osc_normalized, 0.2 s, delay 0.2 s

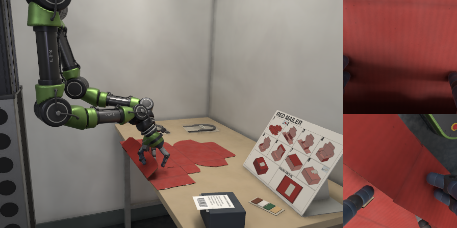R 459 -126 36, 8 16 -98, -78 62 4, 72, tips 0 -42 142, 12 42 142, -12 51 142. L 487 34 16, 1 0 -100, 1 -100 0, 126, tips 0 75 145, 12 -74 146, -12 -74 146. Base. Camera 104 -1275 553, 34 91 -24, 94 -35 2

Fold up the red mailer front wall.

[0.110, 0.027, 0.051, 0.158, 0.118, -0.077, 0.08, 0.000, 0.000, 0.000, 0.000, 0.000, 0.000, 0.000, -0.029, -0.005, 0.002, -0.002, -0.008, 0.000, 0.000, 0.000, -0.87, 0.000, 0.000, 0.000, 0.000, 0.000, 0.000, 0.000, 0.000, 0.000, 0.000, 0.000, 0.000]
